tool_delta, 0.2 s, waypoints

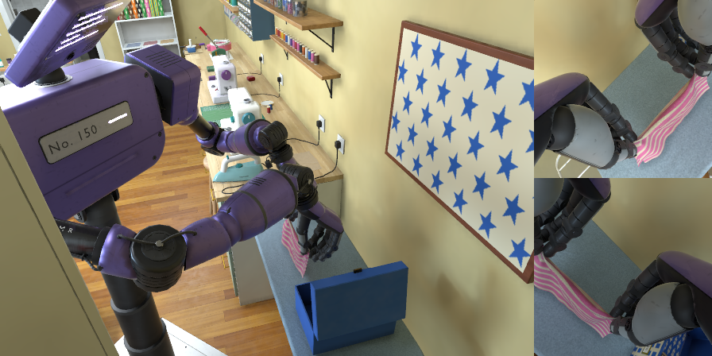R 88 925 965, -27 95 -12, 87 30 39, 0, tips 26 73 218, 38 95 220, 7 90 220, -22 88 213, -48 91 191. L 39 925 1169, -30 95 -8, -95 -30 3, 0, tips 27 -70 219, 38 -92 221, 8 -87 219, -22 -88 213, -48 -91 191. Camera 1944, -3 54 84, 100 6 0

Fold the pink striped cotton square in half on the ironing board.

R491538515487500500501t504534486i498481493m501489495r500501500 L493461514509499499500t503462484i497523491m501509496
